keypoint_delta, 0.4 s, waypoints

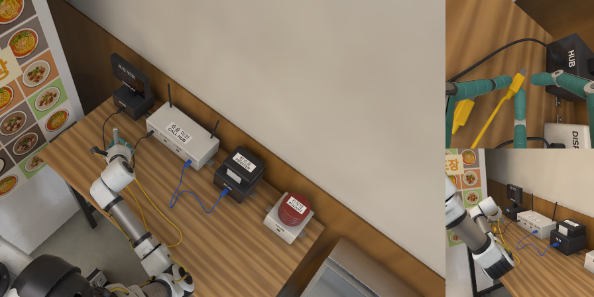R -253 1290 779, -19 59 79, 78 -40 48, 18, tips 0 -17 201, 19 11 199, -5 4 199. Base. Camera 1335, 9 86 51, 99 -10 0

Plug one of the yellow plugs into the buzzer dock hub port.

R501484500510495507488507493t500505498i499499500m504493497 B500499500
